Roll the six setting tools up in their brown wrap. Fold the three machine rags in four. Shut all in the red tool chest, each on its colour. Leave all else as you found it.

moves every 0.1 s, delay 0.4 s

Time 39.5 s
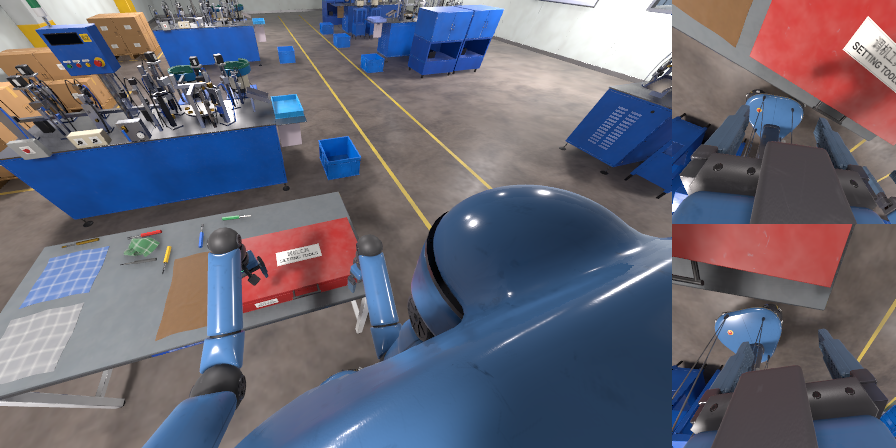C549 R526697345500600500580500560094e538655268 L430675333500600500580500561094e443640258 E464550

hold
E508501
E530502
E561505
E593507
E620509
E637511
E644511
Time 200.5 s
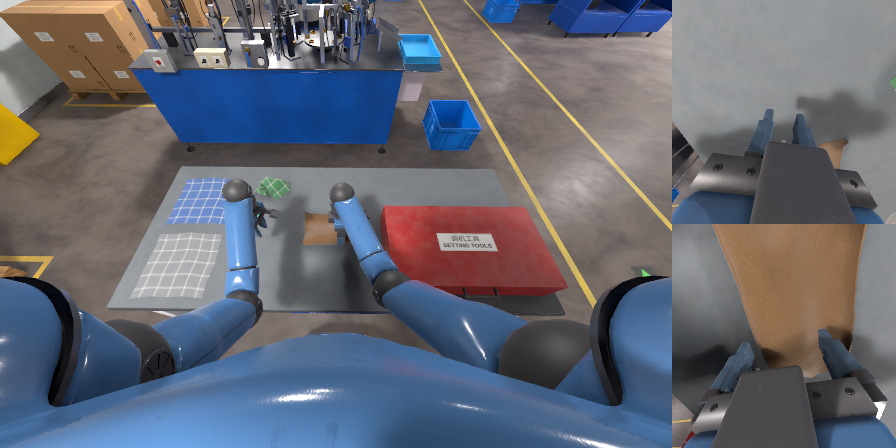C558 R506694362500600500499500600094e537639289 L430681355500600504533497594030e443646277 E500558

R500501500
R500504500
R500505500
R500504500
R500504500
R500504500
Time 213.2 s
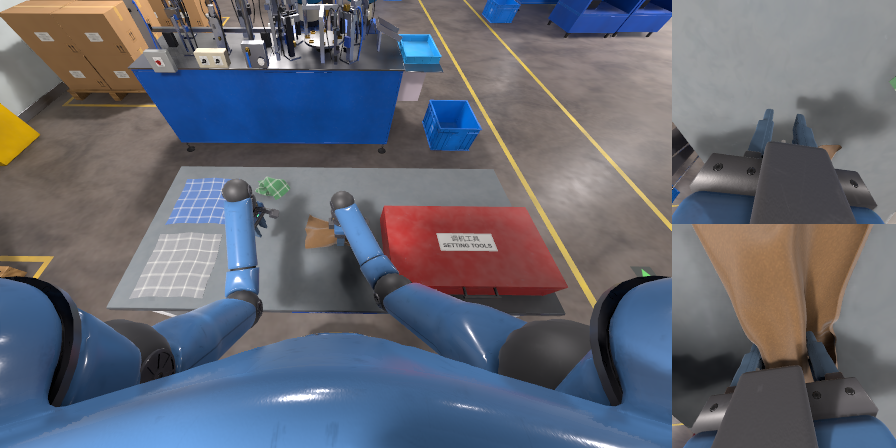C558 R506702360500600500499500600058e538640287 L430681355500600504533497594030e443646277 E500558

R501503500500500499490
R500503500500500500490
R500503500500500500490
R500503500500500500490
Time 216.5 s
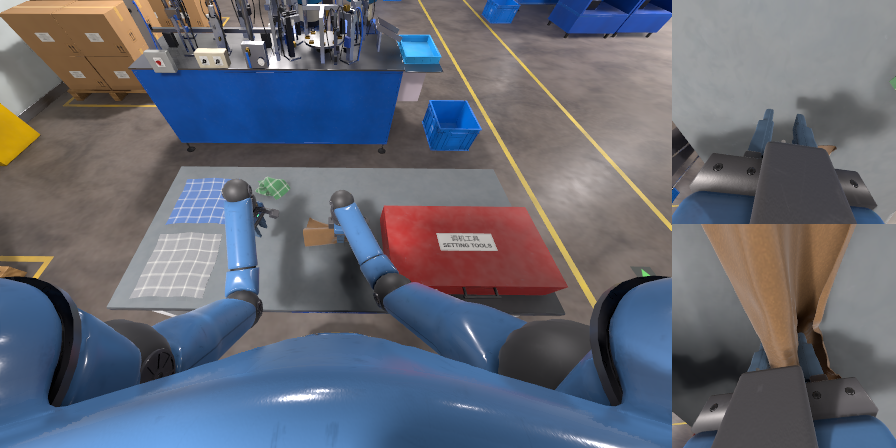C558 R506701360500600500500500600036e538640288 L430681355500600504533496594030e443646278 E500558

R502497499503500500500
R502494498503500500500
R501492497504500500500
R500491498504500500500
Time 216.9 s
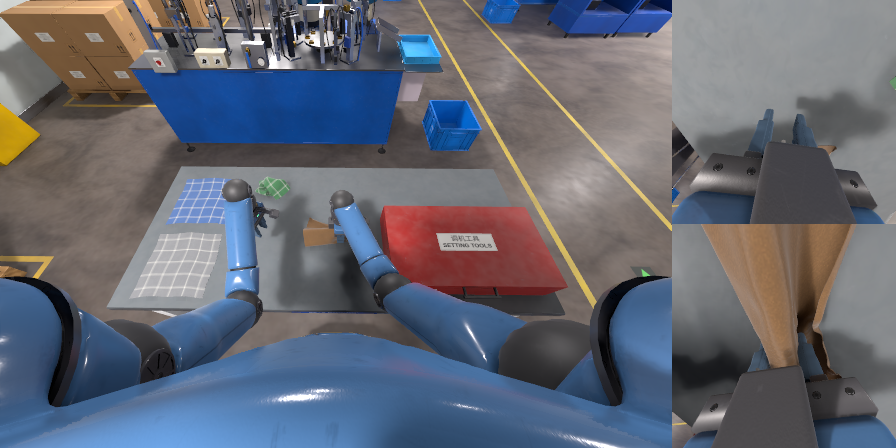C558 R506701360500600500500500600036e538640287 L430681355500600504533497594030e443646277 E500558

R500495496504500499490
R500493497505500500490
R500491498505500500490
R500491497505500500500
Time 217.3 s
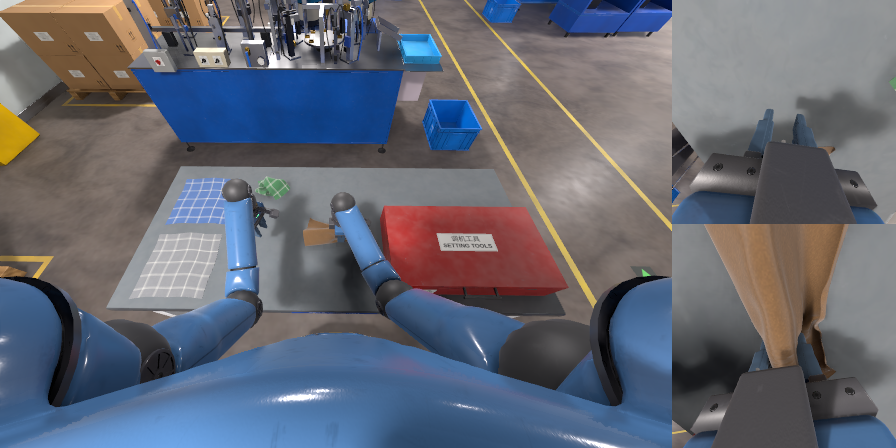C558 R506698360500600506500494600030e539642283 L430681355500600504533497594030e443646277 E500558

R500490495505500500500
R500491493506500500490
R499491493505500500490
R500492494504500500490
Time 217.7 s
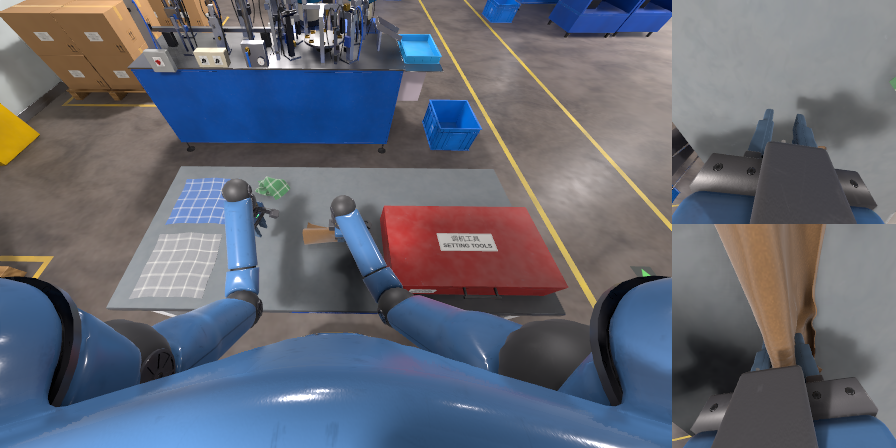C558 R507696358500599512500488599030e540644279 L430681354500600504533497594030e443646277 E500558

R500493495505500500500
R500494492503499500500
R500492493505500500500
R500492494504500500500
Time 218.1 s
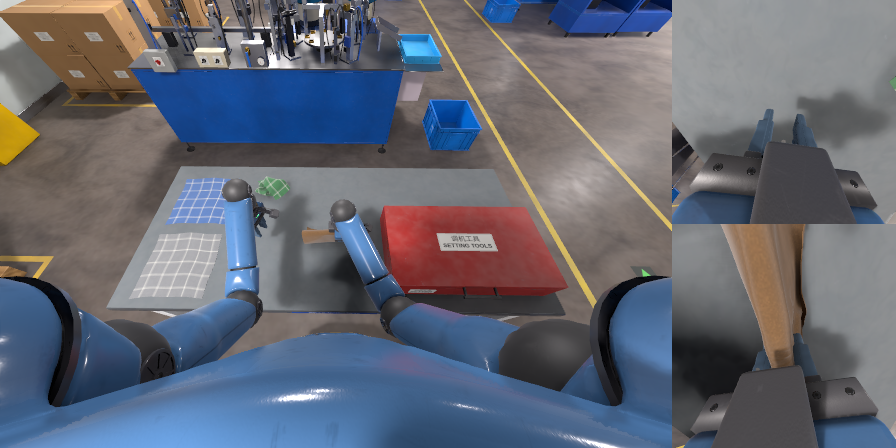C558 R506693356500598520500480598027e542646274 L430681355500600504533497594030e443646277 E500558

R500492495504500500500
R500494493503500500500
R500493495503500500500
R500493495503500500500
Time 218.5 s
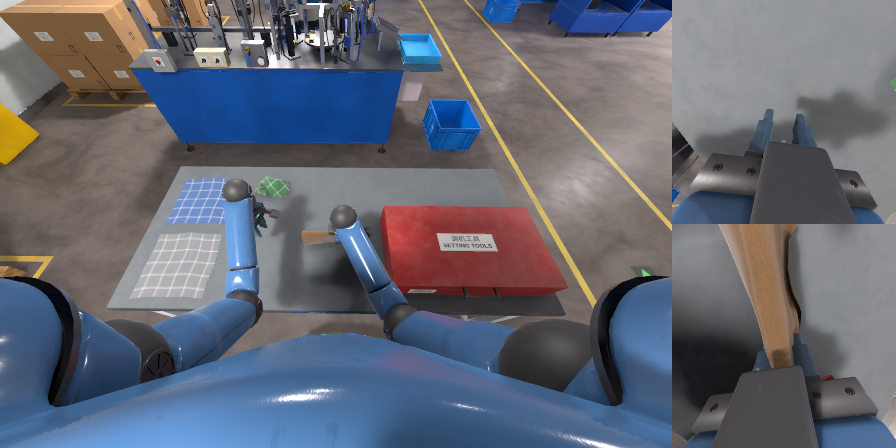C558 R507690354500596527499473596026e543648269 L430681354500600504533497594030e443646277 E500558

R500493495503500500500
R500493495503500500500
R500495496503500500500
R500497497
